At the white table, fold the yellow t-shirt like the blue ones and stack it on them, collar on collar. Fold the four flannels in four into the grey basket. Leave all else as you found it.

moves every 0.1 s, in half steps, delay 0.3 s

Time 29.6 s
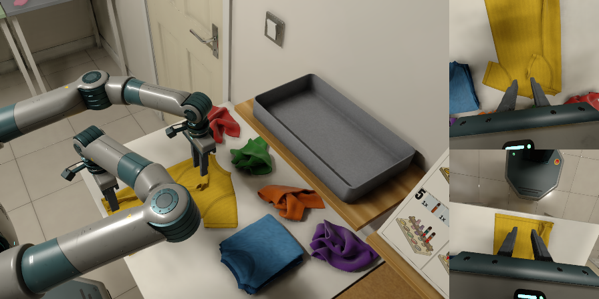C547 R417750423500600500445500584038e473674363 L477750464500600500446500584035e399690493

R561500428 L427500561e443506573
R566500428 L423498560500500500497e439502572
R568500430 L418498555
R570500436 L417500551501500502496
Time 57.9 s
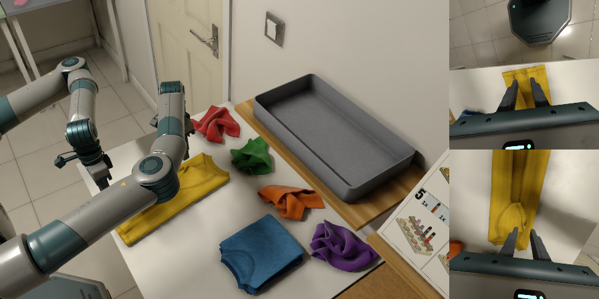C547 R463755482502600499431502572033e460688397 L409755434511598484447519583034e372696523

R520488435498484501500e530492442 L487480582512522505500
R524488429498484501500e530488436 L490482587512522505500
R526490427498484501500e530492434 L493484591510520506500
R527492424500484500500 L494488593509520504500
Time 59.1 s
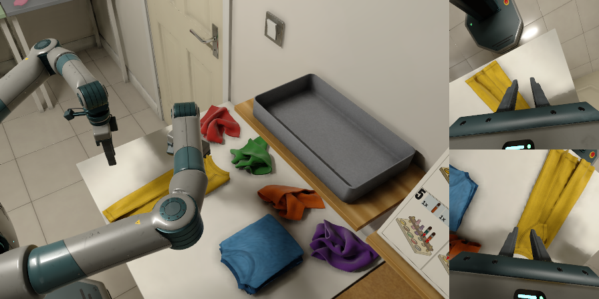C547 R475751451500600500416500554033e475686365 L406748474501600499476501597034e348691536

L498498501502500499500
hold
hold
hold
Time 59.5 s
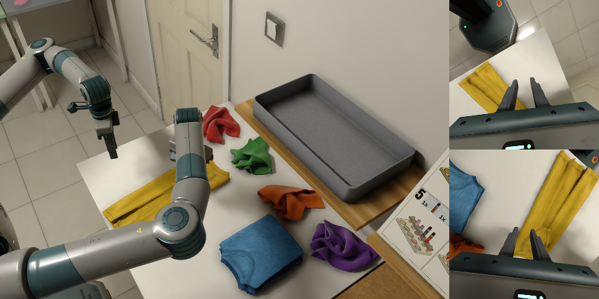C547 R476751448500600500415500553033e475686363 L406748478500600500477500597034e346691537

R498498499500506500500 L504498499502504499500
R498498499501514502500 L507498502501510498500
R499498498502520501500 L512500507501514498500
R499498498502522501500 L515500508501516498500
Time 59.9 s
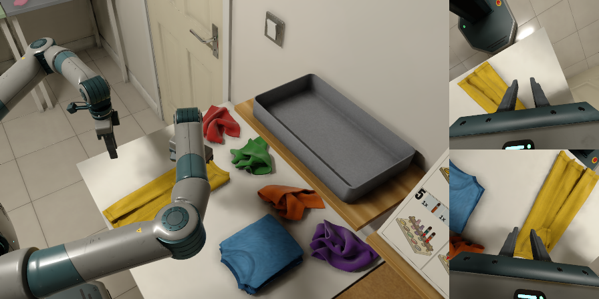C547 R475751448500600500416500554033e475686363 L406748478500600500478500597034e346691537

R499498498502524499500 L517500510501516498500
R500500500502526499500 L517500510503518497500
R500500500504530501500 L520500511503520497500
R500500500504532501500 L522500513503522497500
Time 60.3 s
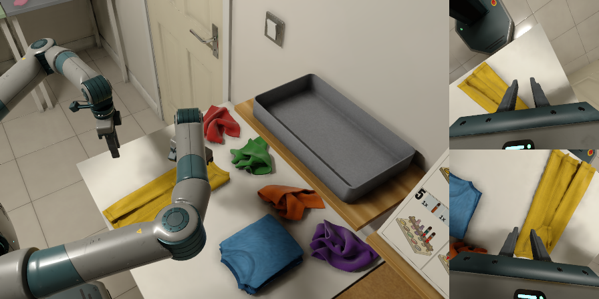C547 R475751448499600501423499563033e476686362 L408748479501600501486499599034e347691537

R500500500504532501500 L524502512503522497500
R500500500504534501500 L526502514503522497500
R500502500504536501500 L529504515505524497500
R502502501504538501500 L529504517505526497500
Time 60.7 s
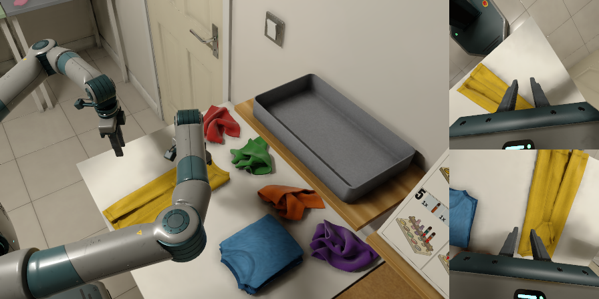C547 R476751449500600504437497577033e476686361 L412749482503600502500498600034e348692537

R502502501504538501500 L531506516505526495500
R504502501504540501500e500498500 L534506518503526495500
R502504501504542501500 L538508519503528495500
R505504503504542501500 L541508520505530497500
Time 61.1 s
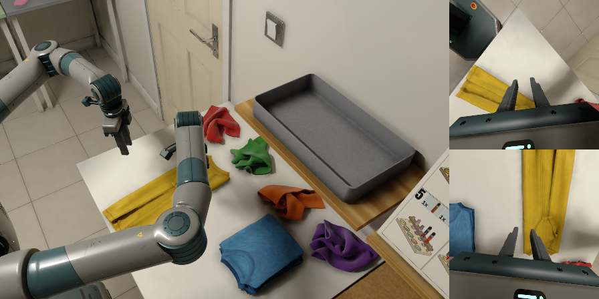C547 R476752449500600506455495589033e476687360 L418750485506600504514495599034e349693536

R505506505505544503500 L543510520505530497500
R507506504505544503500 L543510520505530495500
R507508504504544501500 L545510521505530495500
R508508506504544501500 L545512521505530495500
